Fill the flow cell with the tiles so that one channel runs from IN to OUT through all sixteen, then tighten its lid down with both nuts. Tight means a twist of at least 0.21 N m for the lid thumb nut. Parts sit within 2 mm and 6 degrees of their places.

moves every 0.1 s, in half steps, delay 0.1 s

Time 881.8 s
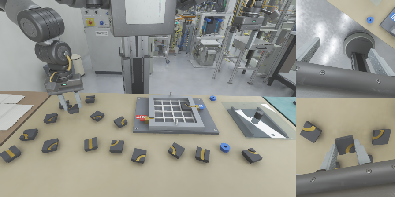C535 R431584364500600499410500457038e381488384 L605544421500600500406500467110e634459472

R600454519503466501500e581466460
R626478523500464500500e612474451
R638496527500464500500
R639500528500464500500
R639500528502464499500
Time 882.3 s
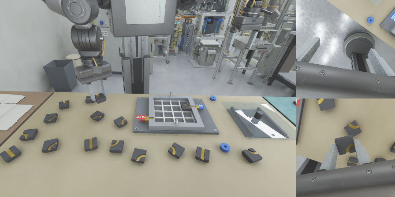C535 R466578370499600500430499428038e408483372 L605544421500600500406500467110e634459472

R637498527499464498500e640496480
R638498527499464498500e638494490
R639500528499464498500e638498501
R642500530500464500500
R639500528500464500500
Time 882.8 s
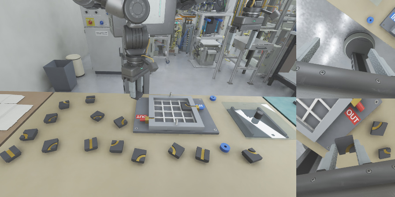C535 R502578377499600500457499410038e444482370 L605544421500600500406500467110e634459472

R636498526499464498500
R637498527499464498500
R631498525499464498500
R620502524499464498500
R600510519499468498500
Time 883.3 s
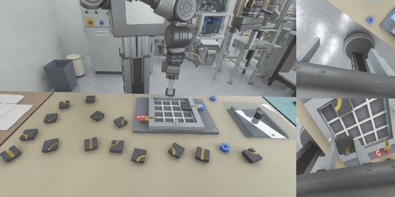C535 R535579384500600500488500401038e477484381 L605544421500600500406500467110e634459472

R576516515499474498500
R547522508500482500500
R521522504500490500500
R506514499499496498500
hold
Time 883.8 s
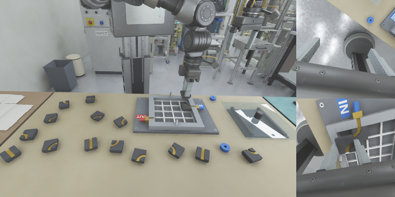C535 R544583386500600500500500400038e488488388 L605544421500600500406500467110e634459472

hold
hold
R498514501
R498526501
R498534501
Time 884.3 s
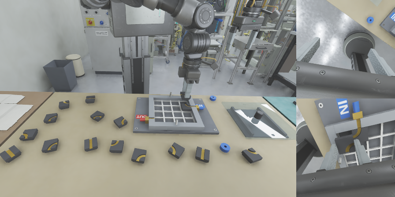C535 R544587386500600500500500400038e488490388 L605544421500600500406500467110e634459472

R500532500
R500528500
R500520500
R500512500
R498506501
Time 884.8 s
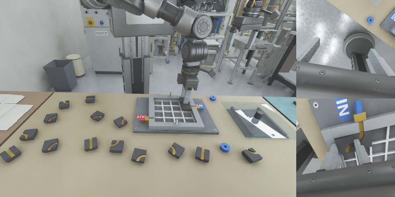C535 R544592385500600500500500400038e489495388 L605544421500600500406500467110e634459472

R498502501
hold
hold
R500500500501500502510
R500500500501500502507
hold
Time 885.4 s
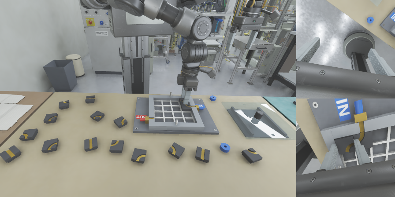C535 R544593386500600500500500400040e490495389 L605544421500600500406500467110e634459472

hold
R500494500
R500482500
R497466499500504500504
R492448497500512500500
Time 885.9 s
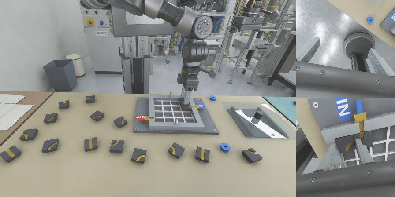C535 R544589385500600500499500400045e489492388 L605544421500600500406500467110e634459472

R470444487500524500500e467456480
R435458472500536500500
R401476454500544500500
R381492443500548500500
R373498440502548499500
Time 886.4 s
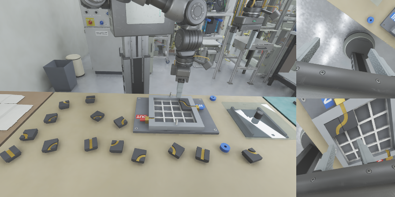C535 R526580377500600499467499405049e470486378 L605544421500600500406500467110e634459472

R372502443502548499500
R374500442500548500500
R375500444501548502500
R374500442501548502500e387496486
R374500442501548502500
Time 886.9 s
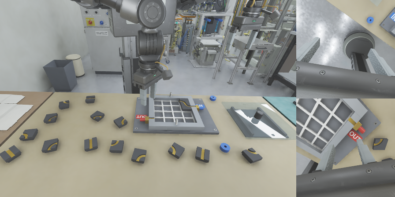C535 R493580362500600500430500428049e438486369 L605544421500600500406500467110e634459472

R374498442500546500500
R374500442500546500500
R374500442500548500500
R374500442501548502500
R374500442499548503500
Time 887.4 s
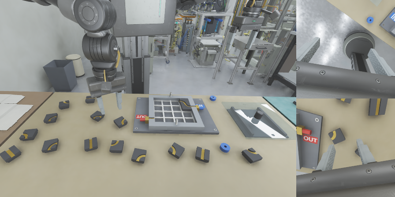C535 R463580348500600501408501460049e410487371 L605544421500600500406500467110e634459472

R373500440498548501500e426498521
R373500440500548500500
R374498442500546500500
R372500443500548500500
R374500442498548501500
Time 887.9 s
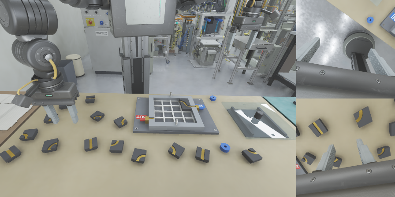C535 R430580333500600501400500502049e393489377 L605544421500600500406500467110e634459472

R379504444499548503500
R385508446499548503500
R406520456498542501500
R431536467498538501500
R459546481501530502500
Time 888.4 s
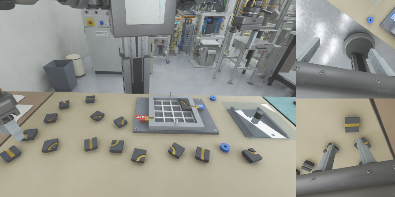C535 R402583320501600500409500542049e393495377 L605544421500600500406500467110e634459472

R483540490501520502500
R498526495
R500512500498504501500
hold
hold
